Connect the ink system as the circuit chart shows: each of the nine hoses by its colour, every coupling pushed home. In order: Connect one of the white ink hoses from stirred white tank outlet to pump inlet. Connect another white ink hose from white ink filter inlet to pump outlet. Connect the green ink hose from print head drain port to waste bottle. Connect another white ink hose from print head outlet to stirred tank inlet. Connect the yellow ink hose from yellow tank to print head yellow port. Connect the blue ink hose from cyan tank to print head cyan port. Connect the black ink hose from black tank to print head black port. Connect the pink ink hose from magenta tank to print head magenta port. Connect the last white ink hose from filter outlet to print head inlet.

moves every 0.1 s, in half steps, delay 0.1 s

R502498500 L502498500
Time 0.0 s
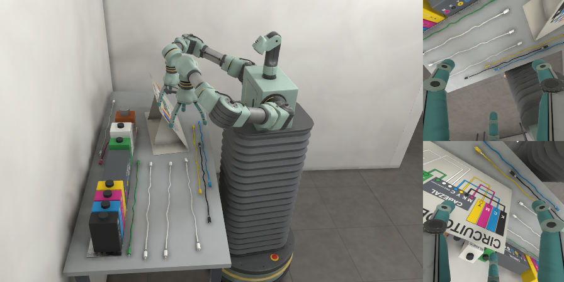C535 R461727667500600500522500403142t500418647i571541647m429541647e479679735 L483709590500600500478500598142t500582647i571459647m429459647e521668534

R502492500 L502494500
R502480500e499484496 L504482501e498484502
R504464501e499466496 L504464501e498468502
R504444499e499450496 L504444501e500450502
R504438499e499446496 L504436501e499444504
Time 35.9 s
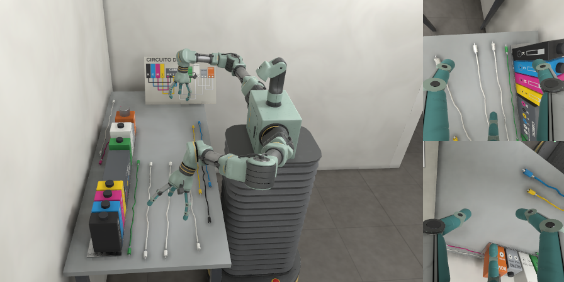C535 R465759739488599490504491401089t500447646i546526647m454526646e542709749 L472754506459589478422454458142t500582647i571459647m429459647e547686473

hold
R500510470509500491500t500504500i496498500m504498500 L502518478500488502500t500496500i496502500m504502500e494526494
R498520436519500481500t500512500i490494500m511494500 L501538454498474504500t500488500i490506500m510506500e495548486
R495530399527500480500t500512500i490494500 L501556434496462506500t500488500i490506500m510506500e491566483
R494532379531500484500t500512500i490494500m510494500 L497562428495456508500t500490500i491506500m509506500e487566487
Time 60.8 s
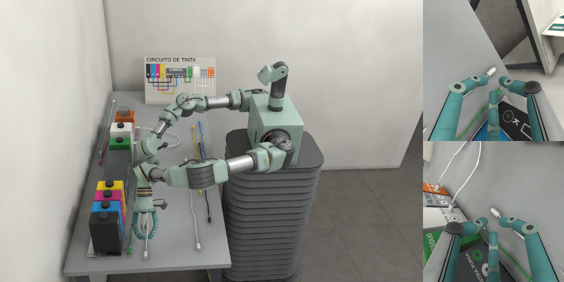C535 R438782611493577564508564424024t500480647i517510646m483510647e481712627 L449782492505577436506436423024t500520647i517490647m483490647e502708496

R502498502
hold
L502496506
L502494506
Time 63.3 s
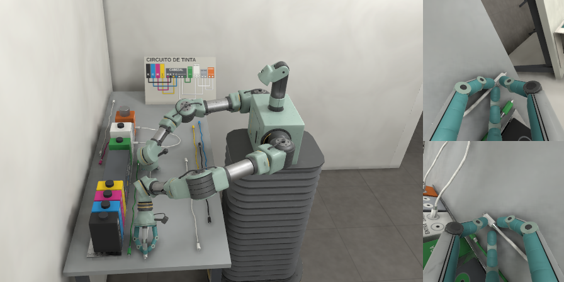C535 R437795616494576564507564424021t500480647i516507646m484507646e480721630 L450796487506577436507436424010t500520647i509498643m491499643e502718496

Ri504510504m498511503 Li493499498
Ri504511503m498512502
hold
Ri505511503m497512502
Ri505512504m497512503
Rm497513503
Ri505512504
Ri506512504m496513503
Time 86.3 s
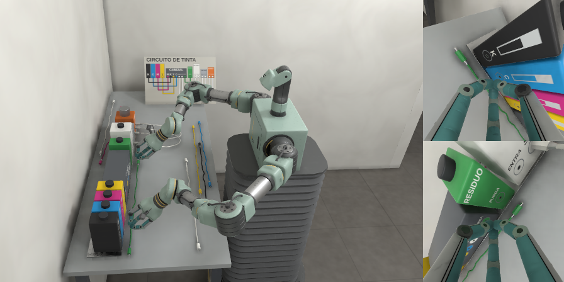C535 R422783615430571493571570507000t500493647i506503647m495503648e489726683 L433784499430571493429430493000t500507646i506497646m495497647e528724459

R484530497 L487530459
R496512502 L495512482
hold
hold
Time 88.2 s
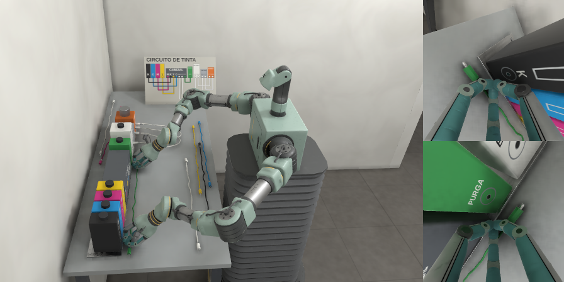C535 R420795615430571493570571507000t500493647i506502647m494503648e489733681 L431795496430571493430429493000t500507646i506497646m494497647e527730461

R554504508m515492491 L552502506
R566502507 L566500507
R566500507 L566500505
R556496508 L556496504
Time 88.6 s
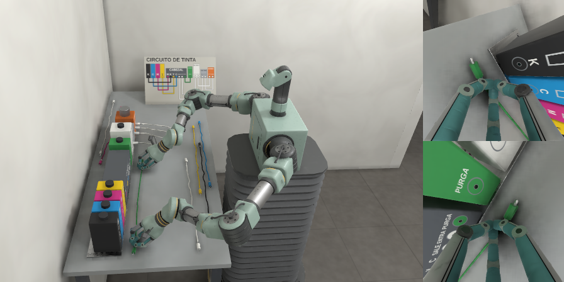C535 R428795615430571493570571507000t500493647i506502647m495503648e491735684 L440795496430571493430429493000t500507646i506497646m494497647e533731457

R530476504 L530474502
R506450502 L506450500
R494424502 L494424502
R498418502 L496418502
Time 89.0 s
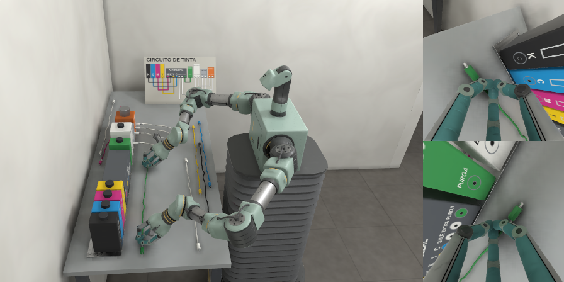C535 R431789616430571493570571507000t500493647i506503647m495503648e491731686 L443789496430571493430429493000t500507646i506497646m494497647e535728455

R504438504 L502438502
Rm514493491
hold
hold
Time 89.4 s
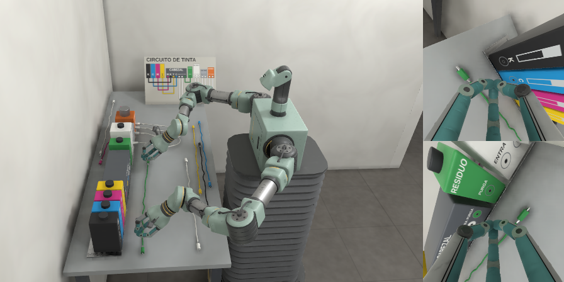C535 R431781616430571493571571507000t500493647i506503647m495503648e491727687 L443781496430571493429429493000t500507646i506497646m494497647e536724454

hold
L502496500
R502496500
hold
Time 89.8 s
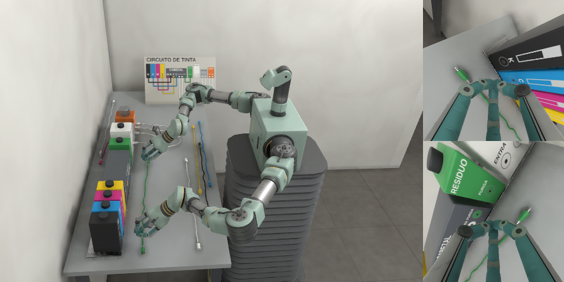C535 R431781616430571493571571507000t500493647i506503647m495503648e491727687 L443781496430571493429429493000t500507646i506497646m494497647e536724454

R502496500500506500500t500509495i489494492m512493492 L502496502500492500500t500493496i490505494m511506493
R502494500500520500500t500501498i497499496m503498496 L502494502500478500500t500500498i498501497m503502497e473496516
R504490498500534498500t500492499i507504498m493504498 L502492504500466498500t500509499i507496499m493496499
R504490496500542498500t500488500i511507500m489507499 L502488504500458498500t500512500i511493500m489493500
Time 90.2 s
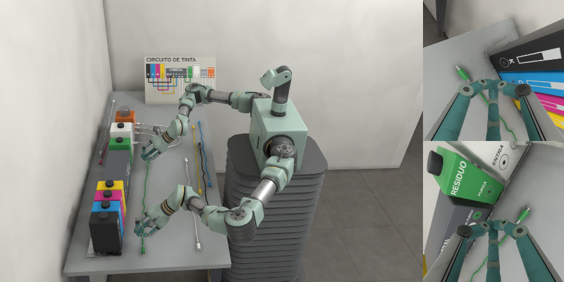C535 R431781616430571499571570500000t500491646i507504646m493503646e489726684 L443781496431571487430430486001t500509646i508496646m493496646e533723456

R502488496500544498500 L504488504500454498500
R502490496498544498500 L504488504500454498500t500506501
R504488498498544498500 L504488504500454498500
R504490498498544498500 L502488504500454498500
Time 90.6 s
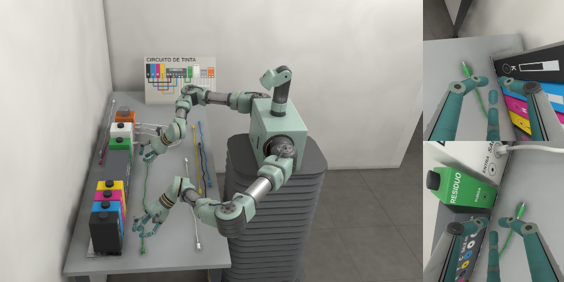C535 R432779616434572519569569479023t500481647i517510647m484510646e485724674 L443779496439572467437431465023t500520646i517490646m484490647e525723461

R504490498500542498500m499500500 L502488504500454498500m499500500
R502490498500542498500 L502490504502454498500
R504490498500544498500 L502490504502454498500
R504490498500544498500 L504490504502454498500
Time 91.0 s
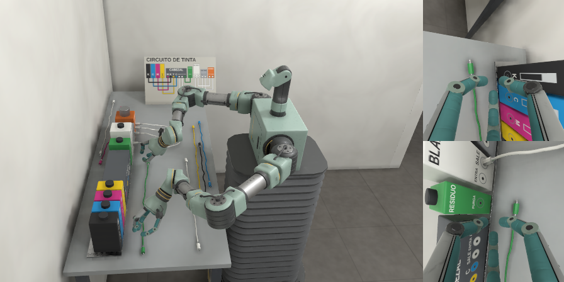C535 R432778616440573533564568464023t500481647i517510647m483510646e481720664 L444779496449573455446432450024t500520646i517490646m483490647e517721468

R504490498498544498500 L502490504500454498500
R502490498498544498500 L502490504500454498500
R502492500498544498500 L502492504500454498500
R502492500498544498500 L502490504502454500500
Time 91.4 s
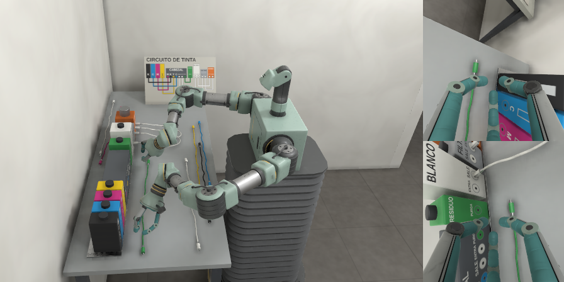C535 R432777616452574546553567448023t500481647i517510647m483510646e479715654 L444777496464574443461433437024t500520646i517490646m483490647e509718476

R504492500498542498500 L502492504502454500500
R504492498498542500500 L502492504502454500500
R504494498498542500500 L502492502502454498500
R502496498498544500500 L502494502502454498500
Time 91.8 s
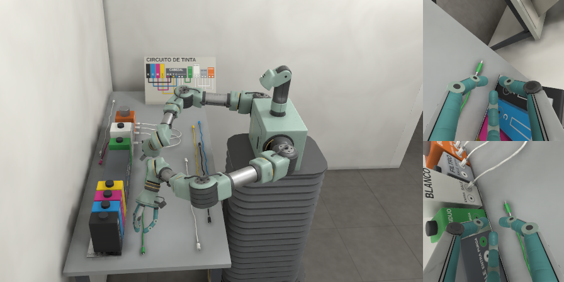C535 R433777616465575556539566436023t500481647i517510647m483510646e478712646 L444777496481575437479434428024t500520646i517490646m483490647e504714484

R502496500498544498500 L500494502502456498500
R502496500498544498500 L502498504502456500500
R504498500498542500500 L502500502502456500500
R504502500498542500500 L502502502502454500500
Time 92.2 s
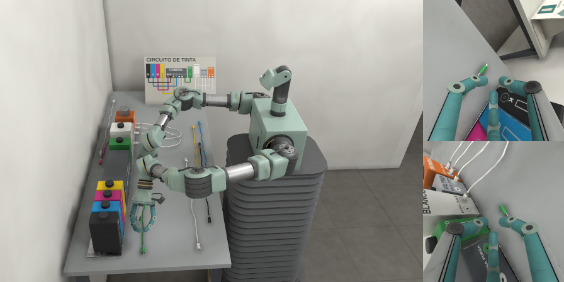C535 R433777616484576563519565426023t500481647i517510647m483510646e479710637 L445777496501576435501435424024t500520646i517490646m483490647e499712492

R504512500498538500500 L500510500502458500500
R502528500498530500500 L502526502502468500500
R502534502498520500500 L502532502500480500500
R504524502 L504524502
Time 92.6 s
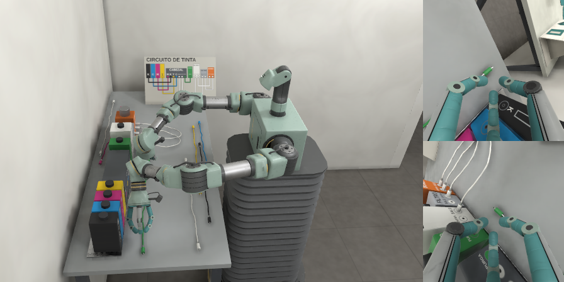C535 R434781616494577564507564424023t500481647i517510647m483510646e479713631 L445781496512577437514436425024t500520646i517490646m483490647e496714498

hold
R504500502
hold
hold
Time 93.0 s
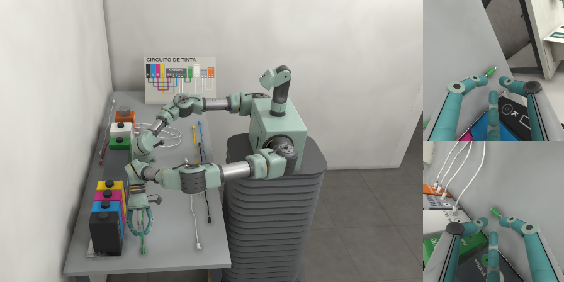C535 R434782616495577564506564423023t500481647i517510647m483510646e479715631 L445782496513576437515435425024t500520646i517490646m483490647e496715499

hold
R501516512 L505516492500502500500
R502534524500498500500 L509534483500504500500
R504550532 L512552477500506500500
R504554530 L510556479500506500500
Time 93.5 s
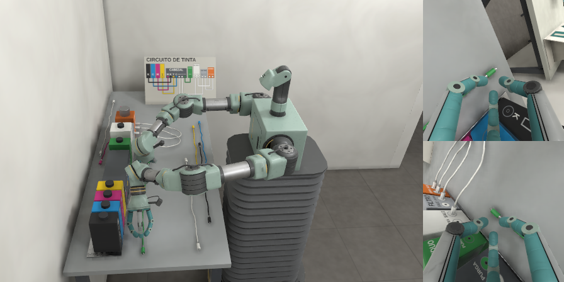C535 R433787619495577564506564424023t500481647i517510647m483510646e479718633 L446787494512576437514436425024t500520646i517490646m483490647e497719497

R503554520 L507554486
R503548512 L505548492
R504532504 L504532498
R504514502
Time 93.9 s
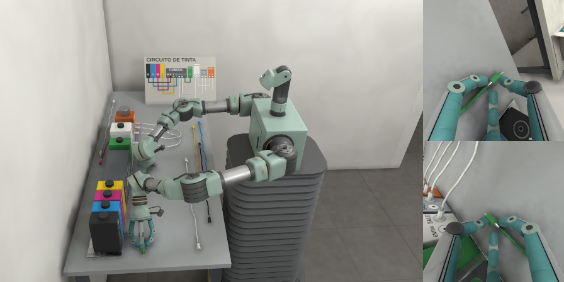C535 R433795621495577564506564424021t500481647i517508646m483508646e479724634 L446795492511576436513435425022t500520646i517492646m484492646e497724497

Rm500503501
Ri502505502m500505502 Li501495502m499495502
Ri502506502m500506502 Li501494503m499494502
Li490502500m511502500
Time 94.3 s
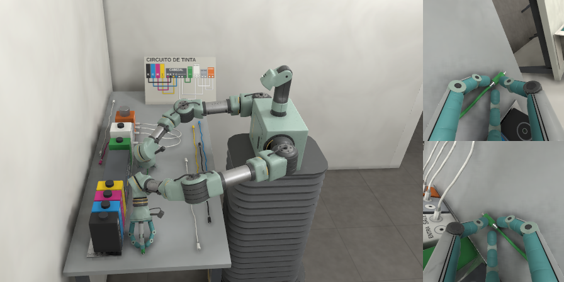C535 R433795621494577564506564424020t500481647i516506645m484506645e479724634 L446795492510576436513436425020t500520646i516494645m484495645e497725497

Ri502508503m499507503 Li483506492m517506492
Rm498508503 Lm516505492
Ri502509503m498509503 Li493501496m507501496
Ri502510503m497510503 Lt500499500i493500498m506499498
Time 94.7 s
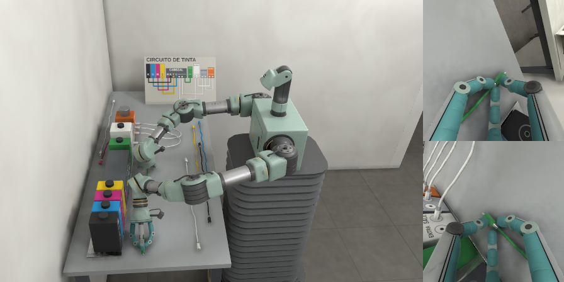C535 R433795621494577564506564424020t500481647i517506646m484506646e479724634 L446796492511576436513436425010t500520646i509498642m491499643e497726497

Ri502511503 Lm507499498
Rm497511503 Li492500498m508500498
Ri503511503m496511503
Ri503512503m496512503
Ri503512503
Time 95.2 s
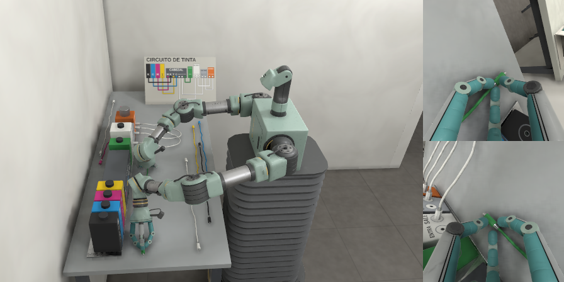C535 R433795621494576564506564424021t500481647i517508646m484508646e479724634 L446796492511576436513436425010t500520647i509498644m491499644e497725497

Ri503513503m495512503
Rm495512503
Ri503513503m495513503
Ri503513503
Ri493498501m506498501
Ri484492493m517491491
hold
Ri491496495m510495494
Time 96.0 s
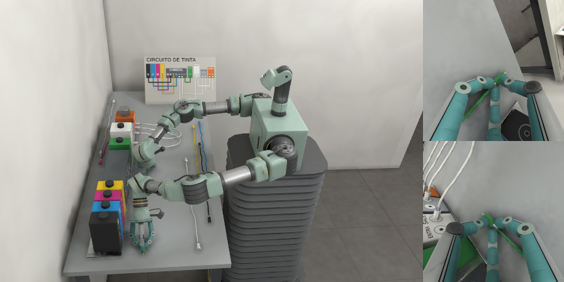C535 R433796621495577564506564424010t500480647i509502643m491502643e479725634 L446796492511576436512435425010t500521647i509499644m492499644e497725497

R504500502i493501498m509498496
Ri492501498
Ri491500498m510497496
Rt500500499m511497495
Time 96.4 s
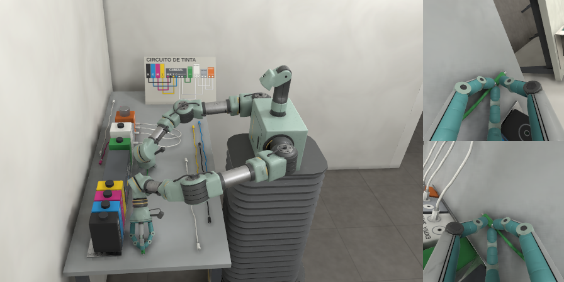C535 R433796621495577564506564424010t500479647i509502644m491502643e479725634 L446796492511576436513435425010t500521647i509499644m491499644e497725497

Rt500499500m511496495
Ri491500497m512496494
hold
hold
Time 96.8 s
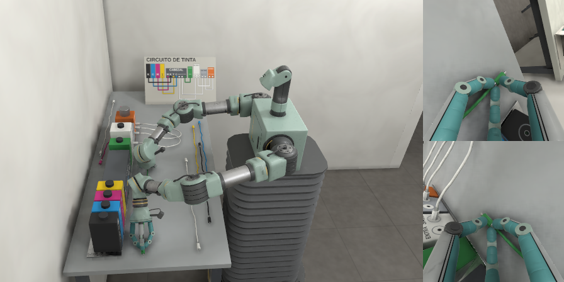C535 R433796621495577564506564424010t500478647i509501644m492501644e479725634 L446796492511576436513435425010t500521647i509499644m492499644e497725497

R504480502500498500500i490500496 L502480504500502500500
R504458506500496500500i489498495m513495493 L501458512500504500500
R502438522500484500500i488496494 L500436534500516500500
R501432540500472500500i487495493m513495493 L502430556500530500500i490502496m510502496
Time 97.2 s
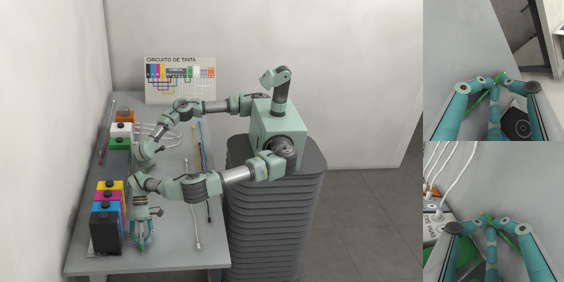C535 R433791622493577564509564424010t500478647i510500645m493499643e478720637 L446792494509576436510436424009t500520647i509498644m491498644e497722496

R502438556500460500500i486496493 L500434576500540500500i488503495m512503495
R501444562500456500500 L500442586500546500500i487504494m513504494
R499452562500454500500 L495450590500546500500m514504493
R498456558500454500500 L493456594500548500500i486504493
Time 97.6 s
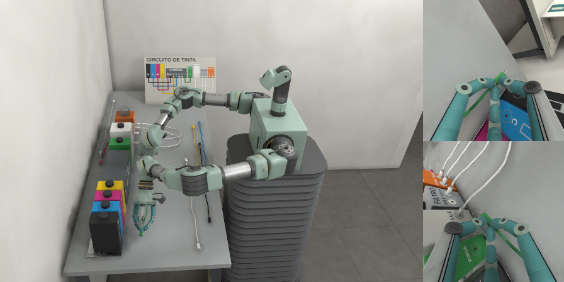C535 R433782632477577560527564428010t500478647i509498645m493498643e479713654 L445782507492577436491436424009t500520647i509499645m492499645e497714497

R498464554500454500500 L493464596500548500500
R500470550500456500500 L493472600500548500500
R501478546500456500500 L495480602500546500500
R503486542500456500500 L492484606500546500500
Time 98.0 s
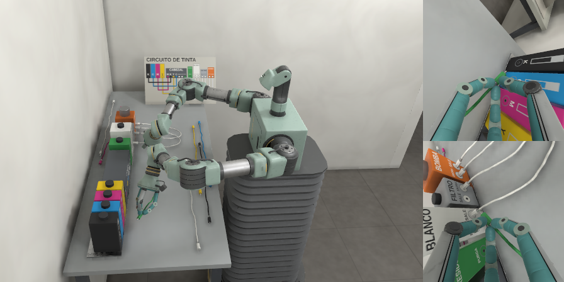C535 R432777640462577552545564438010t500478647i509498645m493498643e483712671 L442777524475576441470436430008t500520647i509500645m492500645e495712502

R503492540500454500500 L492490608500546500500
R503494536500454500500 L492494612502548500500
R504496532500454500500 L492498614502548500500e484532551
R504496528500454500500 L491498618502548500500e484536553
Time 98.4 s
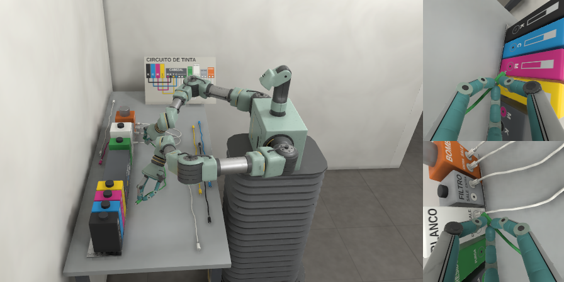C535 R431776646450577539561564452010t500478647i509498644m493497643e490716686 L440776543460577450451436441008t500520647i509500645m492500645e492714510

R504498524500454500500 L489498622500548500500
R505496520500454502500 L489498624500548500500
R505496516502454502500 L489500626500548500500
R507496513502456502500 L489506628502546500500
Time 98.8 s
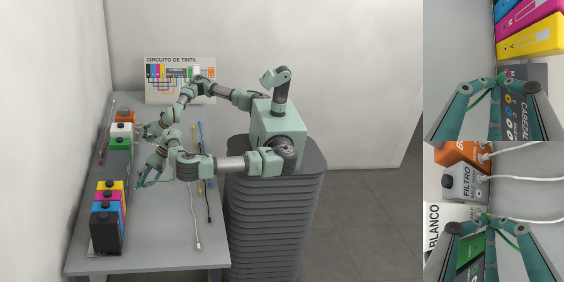C535 R431776650441577525571564471010t500478647i509498644m493497643e498720698 L437776565448577463436436457008t500520647i509500645m492500645e490719521

R505496508500456500500 L488514630502546502500
R508496505500458500500 L486522629502544502500
R506494500500458500500 L489526628500544502500
R508494497500460500500 L487528627500542500500
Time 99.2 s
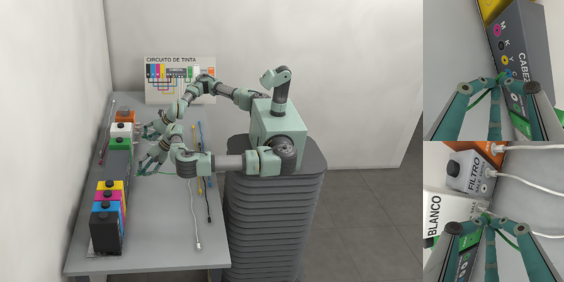C535 R432776651436577507576564492010t500478647i509498644m493497643e505721706 L434780591439577480427436477008t500520647i509500645m492500645e489725534

R506496494500460500500 L487526623502540502500
R502496494500464500500 L484524613502536502500
R486498493500474500500 L474516580502526502500
R473498492 L467508544502516500500
